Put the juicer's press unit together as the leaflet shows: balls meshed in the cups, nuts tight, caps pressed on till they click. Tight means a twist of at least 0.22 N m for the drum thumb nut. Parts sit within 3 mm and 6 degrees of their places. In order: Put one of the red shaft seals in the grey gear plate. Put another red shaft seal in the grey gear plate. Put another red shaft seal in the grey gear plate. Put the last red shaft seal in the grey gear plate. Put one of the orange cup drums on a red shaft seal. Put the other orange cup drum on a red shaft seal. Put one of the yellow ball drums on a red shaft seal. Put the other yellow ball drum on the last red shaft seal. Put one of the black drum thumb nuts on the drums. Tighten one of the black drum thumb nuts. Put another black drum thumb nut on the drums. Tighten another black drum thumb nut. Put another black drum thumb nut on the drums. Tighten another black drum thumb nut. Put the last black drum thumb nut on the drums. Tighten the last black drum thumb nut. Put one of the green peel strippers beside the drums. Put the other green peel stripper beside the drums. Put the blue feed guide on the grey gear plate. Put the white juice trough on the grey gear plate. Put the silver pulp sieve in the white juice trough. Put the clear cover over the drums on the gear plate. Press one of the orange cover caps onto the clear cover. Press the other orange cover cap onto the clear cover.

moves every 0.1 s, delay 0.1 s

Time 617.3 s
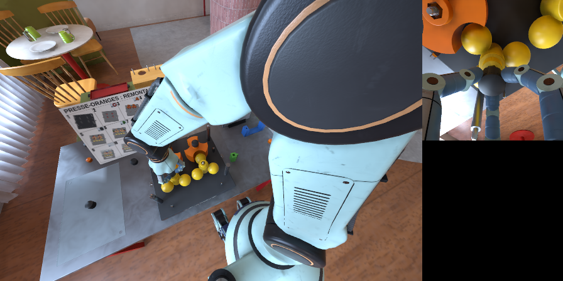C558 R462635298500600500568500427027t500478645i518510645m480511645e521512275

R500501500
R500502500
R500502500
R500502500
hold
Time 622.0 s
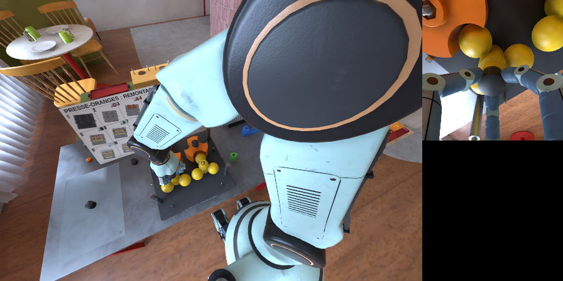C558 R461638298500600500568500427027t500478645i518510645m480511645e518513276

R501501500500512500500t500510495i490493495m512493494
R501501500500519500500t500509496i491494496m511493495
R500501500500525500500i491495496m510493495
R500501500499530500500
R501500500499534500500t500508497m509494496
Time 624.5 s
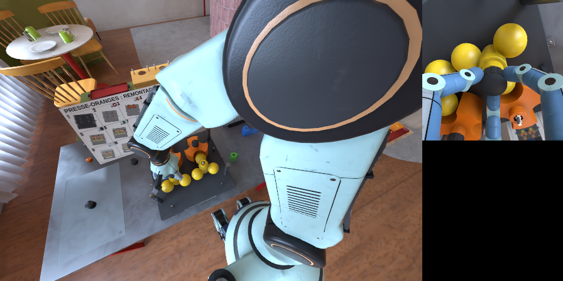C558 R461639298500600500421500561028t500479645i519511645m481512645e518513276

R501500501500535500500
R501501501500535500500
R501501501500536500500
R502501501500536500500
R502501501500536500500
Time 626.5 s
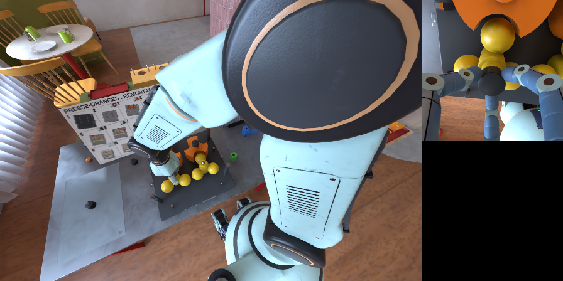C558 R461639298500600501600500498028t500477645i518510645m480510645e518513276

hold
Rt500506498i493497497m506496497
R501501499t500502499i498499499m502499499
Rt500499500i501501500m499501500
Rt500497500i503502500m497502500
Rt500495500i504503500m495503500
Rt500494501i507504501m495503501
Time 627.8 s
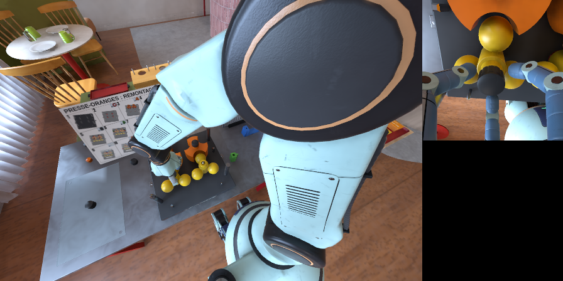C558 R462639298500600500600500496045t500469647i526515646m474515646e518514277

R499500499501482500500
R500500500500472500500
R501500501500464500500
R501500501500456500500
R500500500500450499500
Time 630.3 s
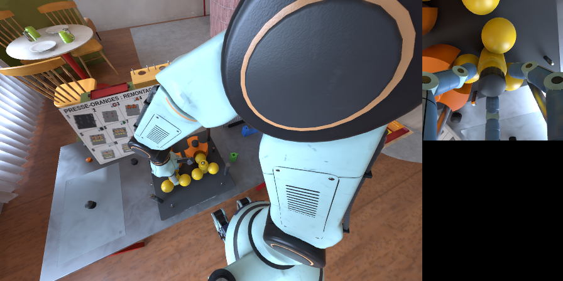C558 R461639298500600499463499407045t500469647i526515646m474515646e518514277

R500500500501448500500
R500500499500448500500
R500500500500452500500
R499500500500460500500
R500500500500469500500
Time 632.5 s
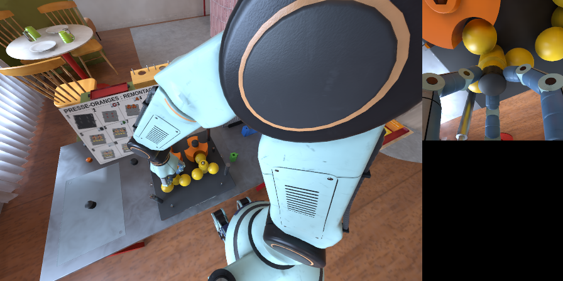C558 R461639298500600500580500441029t500477646i520511646m481511646e518514277

R500500500500518500500
R500501500500525500500
R500501500500532500500
R501501500500537500500
R501501500500540500500
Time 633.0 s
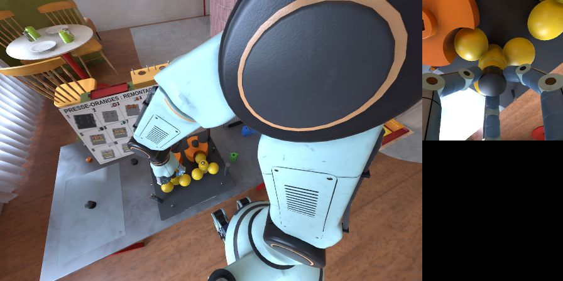C558 R461639298500600500546500411029t500477646i520511646m481511646e518514277

R500501500500541500500
R500501500500541500500t500506498i493496497m506496497
R501501500500541500500t500507497i492495496m507495496
R501501500500541500500m508495496
R501500500500541500500i493495497
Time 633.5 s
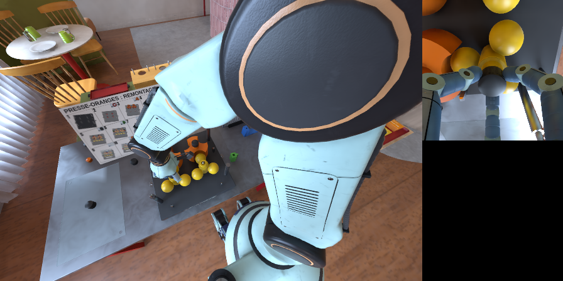C558 R461639298499600500470500404028t500477646i519511645m481511645e518514277

R501500499499540500500
R501501499499540500500
R501501500500540499500
R501501499500541499500
R501501499500541500500
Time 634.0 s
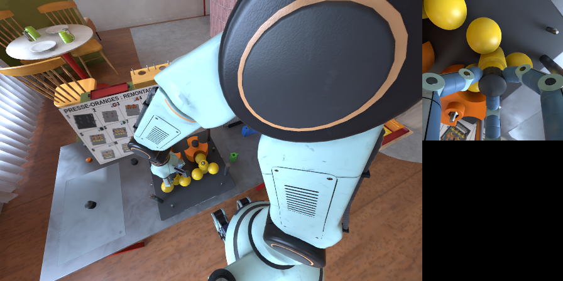C558 R461640298500600500412500452028t500477646i519511645m481511645e518514277

R501501499500542500500
R501501499500541500500
R501501499500540500500
R501501499499541500500
R500501499499541500500
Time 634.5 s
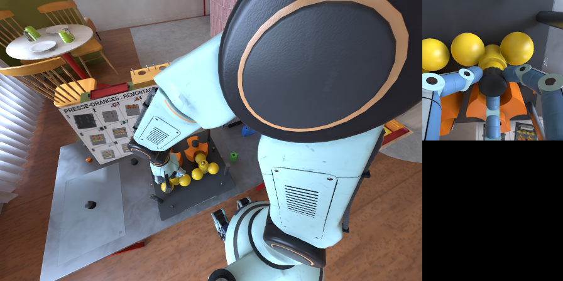C558 R461640298500600500404500528028t500478645i519511645m481511645e518514276

R500501499500540500500
R500501499500540500500
R500500499500541500500
R500501499500541500500
R500501499500540500500
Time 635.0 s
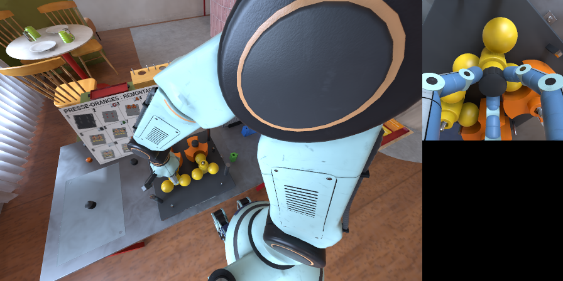C558 R461640298500600500451500587028t500478645i519511645m481512645e517514277

R500501499500541500500
R500501499500541500500
R500500499500541500500
R500500499500541500500
R500501499500541501500t500506498m507493496
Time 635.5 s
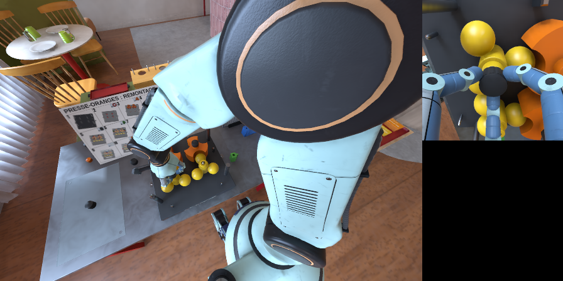C558 R461640298500600501527499596028t500478645i520511646m482512645e517514277

R500501499500540501500
R500501500500541500500
R500501500500541500500
R500500499500541500500
R500501499500538500500
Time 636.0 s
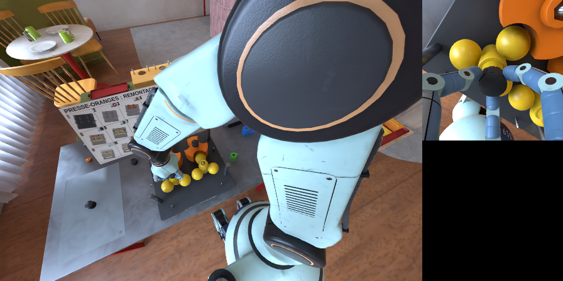C558 R461640298500600501586500550028t500477646i520511646m482511645e517514277

R500501500500534500500
R500500500500529500500i491496497
R500501500500522500500
R500501500500514500500t500505498i492497497m505495497
Rt500504499i494498498m504496498
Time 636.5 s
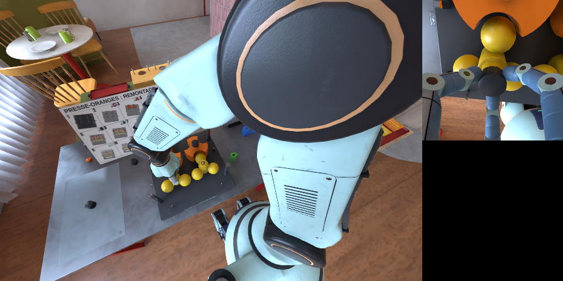C558 R461640298500600501600500498028t500477646i520511646m482511645e517514277

Rt500506498i493497497m505495497
Rt500507498i492496497m506494497
Rm507494497
R500500500500500500500t500504499i496498499m504497499
Rt500499500i500500501m500501500
Rt500498500i502501500m498501500
Rt500496500i504502500m496502500
Rt500494500i505503500m494503501
Ri505503500m495503501
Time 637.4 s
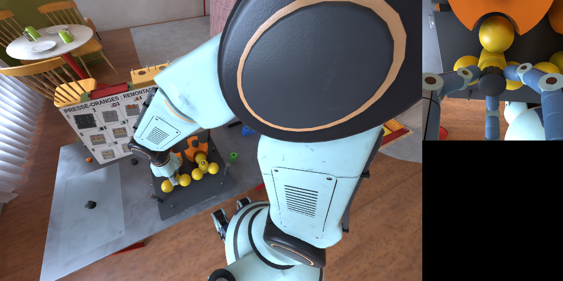C558 R461640298500600501600500496033t500475646i522512646m480512645e517514277

Rm496502501
Rm498502501
R500499500t500499500
R500498500m499501500
R499498500500495500500
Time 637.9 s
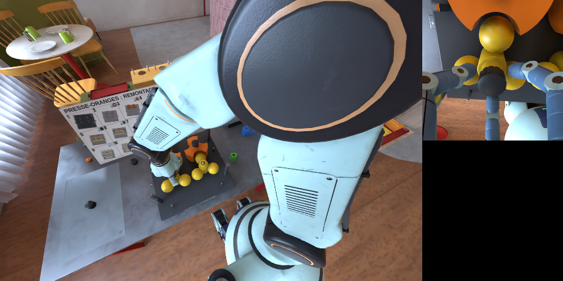C558 R461640298500600501600500496045t500469646i527515646m474515647e517514277

R499499500500487500500m499500500
R500500500500477500500
R500500500500467500500
R500500500500460500500
R500500500500453500500
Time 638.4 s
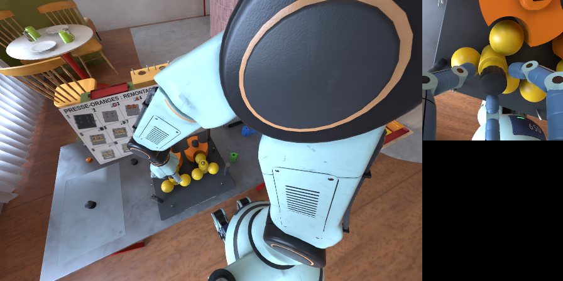C558 R461639298500600501593500537045t500469646i527515646m473515646e518514276

R501500500500449500500
R500500500500448500500
R500500500500447500500
R500500500500448499500
R501500500500447499500
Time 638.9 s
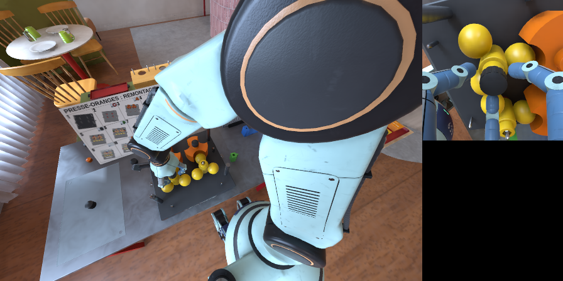C558 R461639298500600500523500597045t500469646i527515646m473515646e518514276

R500500500500447500500
R500500500500448500500
R500500500500448500500
R500501500500448500500
R500500500500448500500
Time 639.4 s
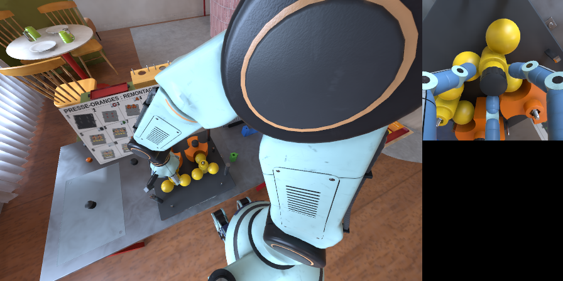C558 R461639297499600500431499572045t500469646i527515646m473515646e518514276

R500500500500447500500
R500500500500447500500
R500500500500448499500
R500500500500447499500
R500500500500447500500
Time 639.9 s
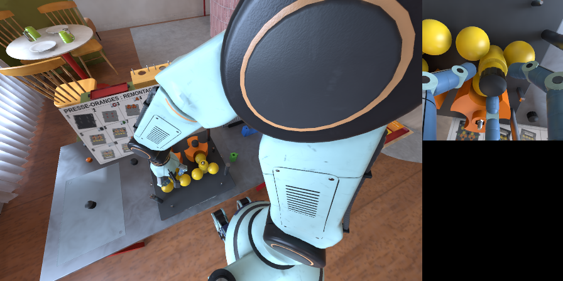C558 R461639297500600500402500480045t500469646i527515646m473515646e518514277

R500500500500448500500
R500500500500448500500
R499500500500447500500
R500500500500447500500
R500500500500447500500
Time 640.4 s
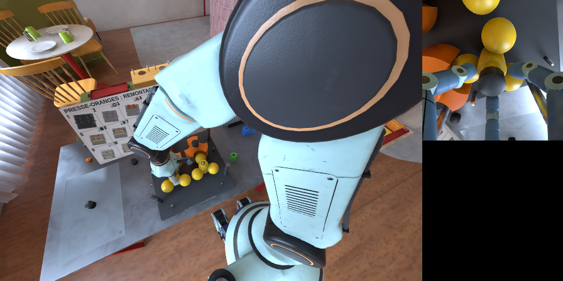C558 R461639298500600500463500407045t500469646i527515646m473515646e518514277

R500499500500447500500
R500499500500448500500
R500500500500451501500
R500500500500457501500
R500500500501464500500
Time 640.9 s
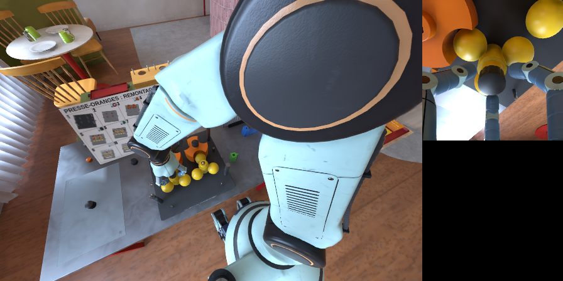C558 R461639298500600500556500417045t500469646i527515646m473515646e518514277

R500500500501472500500
R500500500500482500500
hold
hold
R500501500500500500500
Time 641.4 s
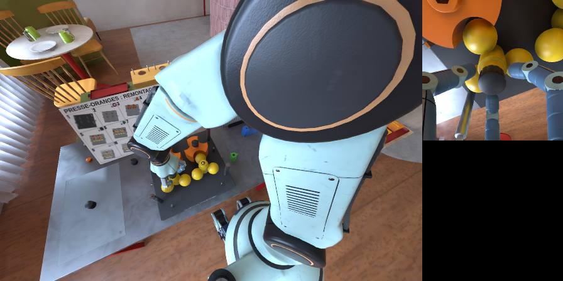C558 R461639298500600500582500442045t500469646i527515646m473515646e518514276

Rt500504500i497499500m504498500
R500500500
Rt500504500m504498500
Rt500504500i497498500m504498500
Rt500504500i497498500
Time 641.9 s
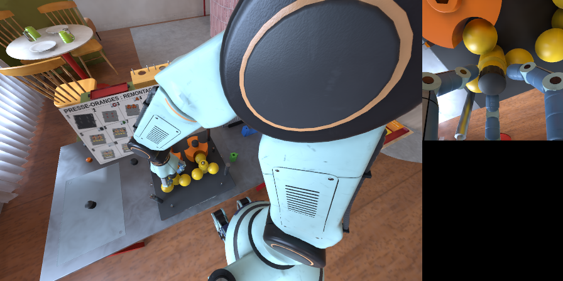C558 R461639298500600500582500443038t500473646i524514646m477513646e518514277

hold
Rt500501500m502499500
Rt500504498i496498498m506497497
Rt500507497i492495497m509495496
Ri493496497
Rt500507498i493496497
Rt500505498i495497498m506496498
Rm505496498
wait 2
R500500500500504500500
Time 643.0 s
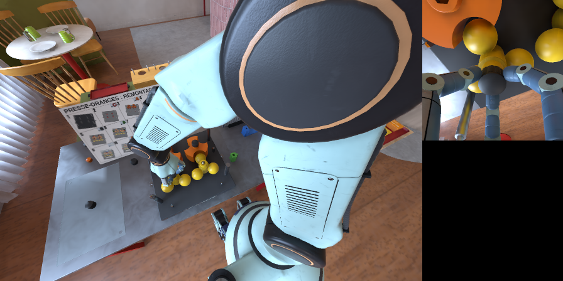C558 R461639298500600500582500443029t500477646i520511645m481511646e518514277

R500500500500510500500
R500500500500518500500
R500501500500525500500
R500501500500532500500
R500501500500538500500
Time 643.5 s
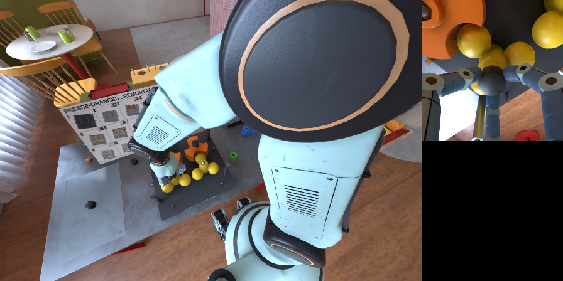C558 R461639298500600500559500420029t500477646i520511645m481511646e518514277

R500501500500540500500t500506498i494497498m507495497
R501501500500541500500m506496497
R501501500500541500500i493497498m507495497
R501501500500541500500t500507497i493496497m508494496
R500501500499540500500t500508497i493496497m509494496
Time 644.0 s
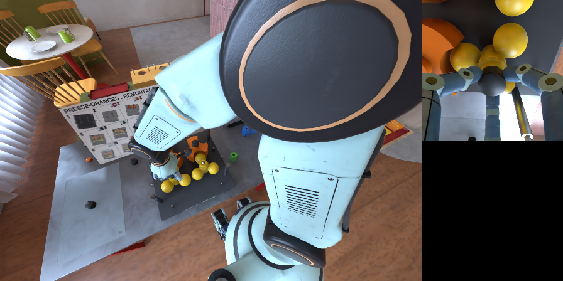C558 R461639298500600500487500401029t500477646i519511645m481511646e518514277

R500501500499541500500
R501501500500542500500
R501500500500541500500
R501500500500540500500
R501501500500541500500
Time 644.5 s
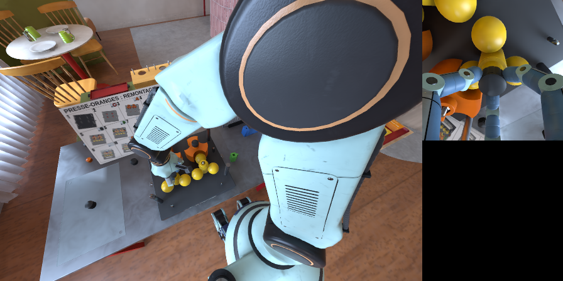C558 R461639298499600500421500438028t500478646i519512645m481511646e518514277

R500501499500541500500
R500501499499541500500
R501501499499541500500
R501501499500541500500
R500501499500541500500
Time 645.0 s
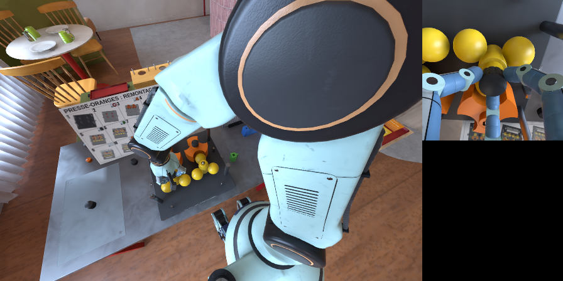C558 R461640298499600500401499511028t500478645i519512645m481511646e518514277

R500500499500542500500
R500501499500542500500
R500501499500541500500t500506498i493494497
R500500499499541500500
R500501499499541500500
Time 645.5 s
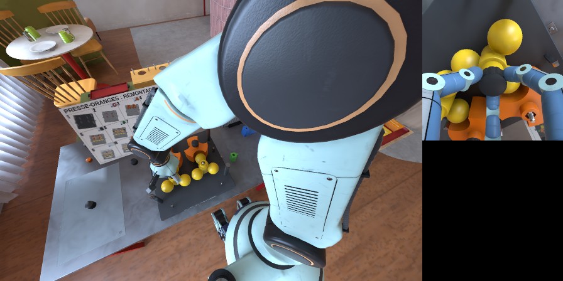C558 R461640298500600501437499578028t500478646i519512645m481511646e517514277

R500501499500541500500
R500501499500541500500
R500501499500541500500
R500500500500542500500
R500500499500541500500
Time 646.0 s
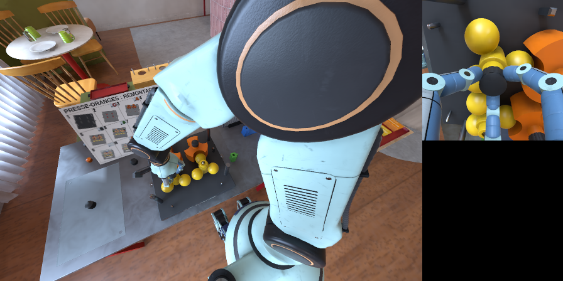C558 R461640298500600500511500599028t500478646i520511645m482512646e517514277

R500501499500541500500
R500501500500540500500i491496496m508493496
R500501500500540500500
R500501500500542500500
R500500500500541500500
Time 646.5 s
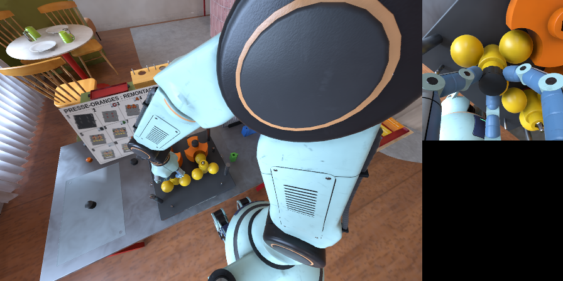C558 R461640298500600500577500564028t500478646i520511645m482511646e517514277

R500500499500539500500
R500501499500534500500
R500501500500528500500
R500501500500522500500
R500501500500514500500
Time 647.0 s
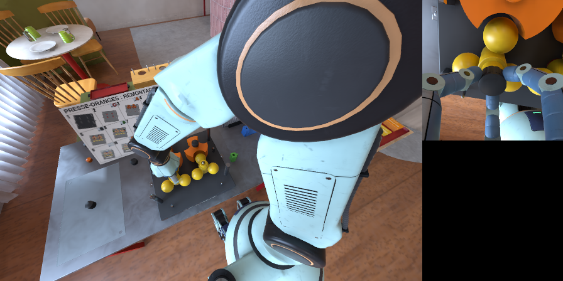C558 R461640298500600500600500504028t500477646i520511645m481511646e517514277

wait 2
R500500500500500500500t500505498i494497498m506495497
Rt500502499i498499499m502498499
Rt500499500i501501500m499501500
Rt500497500i503502500m497502500
Rt500495500i504503500m496502500
Rt500493500i506504500m493504500
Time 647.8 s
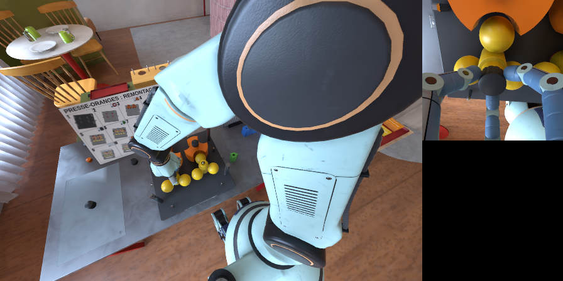C558 R461640298500600500600500496032t500475646i521512645m480512646e517514277

Rt500495501i504502501m495503501
hold
hold
R500499500i500500501m499500500
R500499500500498500500m499500500
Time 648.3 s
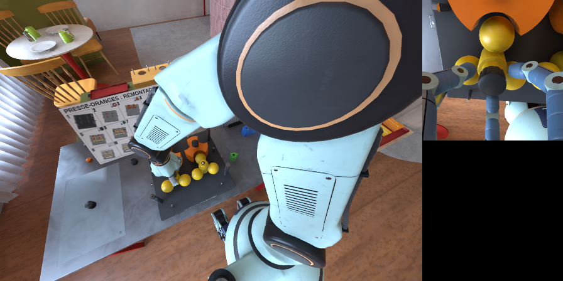C558 R461640298500600500600500496045t500469647i526515646m474515647e517514277

R500499500500491500500
R500500500501482500500
R500500500501472500500
R500500500500464500500
R500500500500456500500
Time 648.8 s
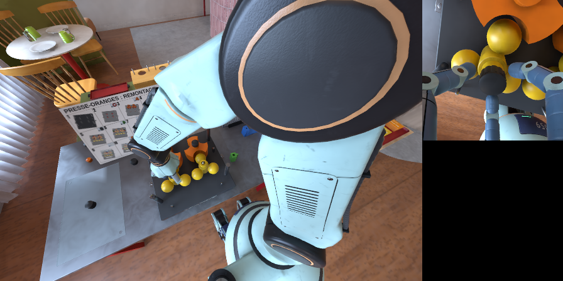C558 R461639298500600501596500529045t500469647i526515647m473515647e518514277

R500500500500451500500
R500500500500448500500
R500500500500447500500
R500500500500447500500
R500500500500448500500
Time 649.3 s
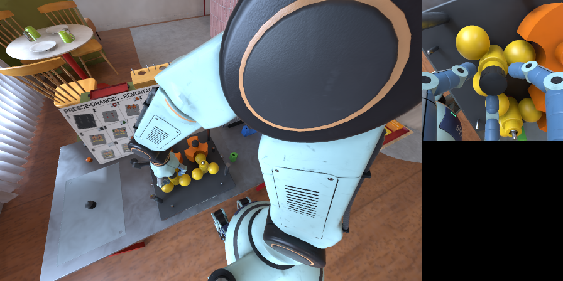C558 R461639298500600500532500595045t500469647i526515647m473515647e518514277

R500500500500448500500
R500500500500448500500
R500500500500448500500
R500500500500448499500
R500500500500448499500
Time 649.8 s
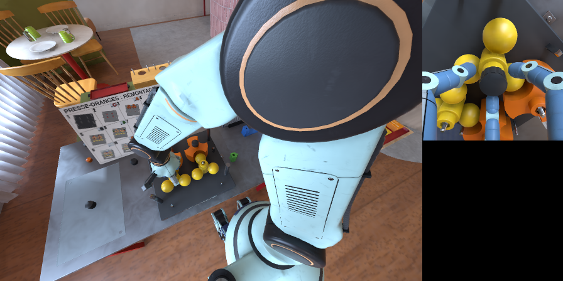C558 R461639298499600500438500579045t500469647i526515647m473515647e518514277

R500500500500447500500
R500500500500448500500
R500500500500448500500
R500500500500449500500
R500500500500448500500
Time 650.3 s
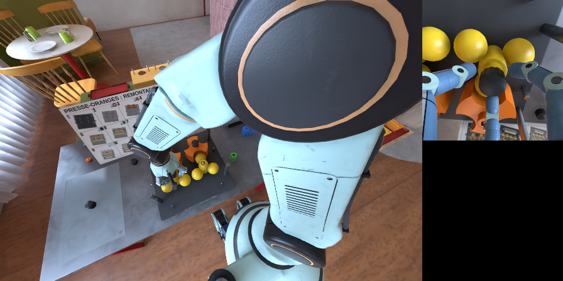C558 R461639297500600500400500491045t500469647i526515647m473515647e518514277

R500500500500448500500
R500500501500447500500
R500500500500447500500
R500500500500448500500
R500500500500449500500
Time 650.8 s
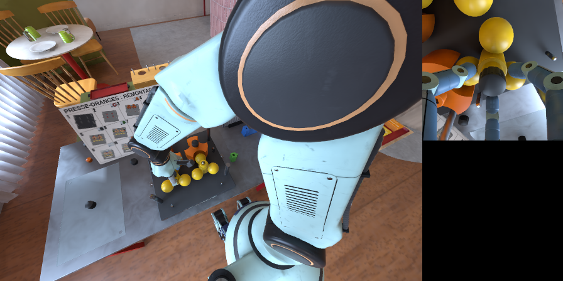C558 R461639298500600500453500411045t500469647i526515647m473515647e518514277

R500500500501447500500
R500500499501447500500
R500500499500448500500
R500500500500454500500
R500500501500459500500
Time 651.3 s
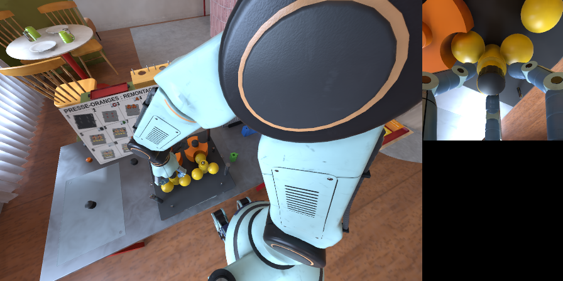C558 R461639297500600500547500412045t500469647i526515647m473515647e518514277

R500500500500468500500
R500500500500477500500
R500500500500487500500
hold
hold
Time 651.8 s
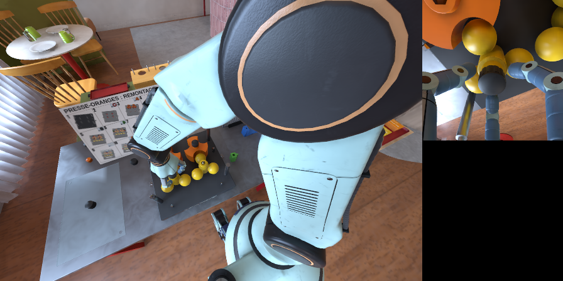C558 R461639298500600500581500441045t500469647i526515647m473515647e518514277

Rt500506500i495497500m504498500
hold
Rt500506500i495497500m504498500
Rt500504500i497498500m504498500
Rt500504499i495498499m504498499
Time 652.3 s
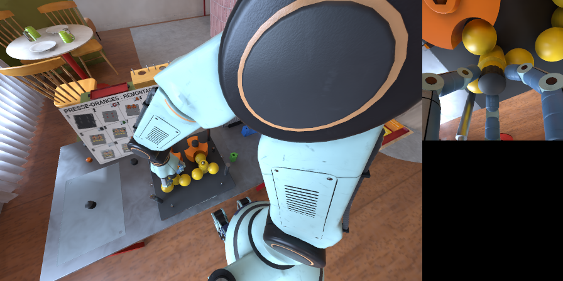C558 R461639298500600500581500441035t500475647i522512647m477513647e518514277

Rt500507497i492496496m508496497
Rt500507497i491495496m508496497
Ri493496497m505497498
Rt500505498i495497498m503498499
hold
Ri494496497
hold
Rm504497498
R500499500500501500500
R500500500500507500500
R500500500500514500500
